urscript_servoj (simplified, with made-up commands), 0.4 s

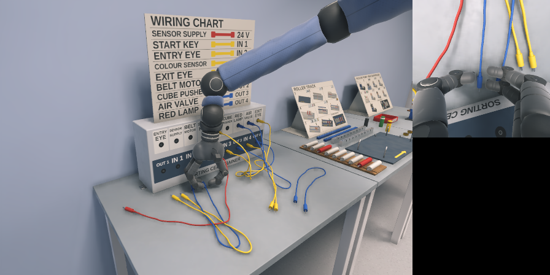R joints 72 42 -102 88 -59 -12 79, 771 -271 16, 6 8 -99, 58 81 10, 18, tips 0 -21 159, 15 19 160, -15 19 160. Torso joints 847. Base. Camera 294 329 493, 58 -74 -36, -79 -61 -1
servoj([1.2550, 0.7358, -1.7853, 1.5417, -1.0296, -0.2088, 1.3765])
rq_move(225)
set_thumb([0.000, -0.021, 0.159])
set_index([0.015, 0.019, 0.160])
set_middle([-0.015, 0.019, 0.160])
set_torso([0.847])
set_base([0.000, 0.000, 0.0000])

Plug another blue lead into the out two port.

servoj([1.2376, 0.7301, -1.7861, 1.5266, -1.0117, -0.2156, 1.3645])
rq_move(232)
set_thumb([0.000, -0.021, 0.158])
set_index([0.015, 0.016, 0.160])
set_middle([-0.015, 0.017, 0.160])
set_base([0.000, 0.000, -0.0003])
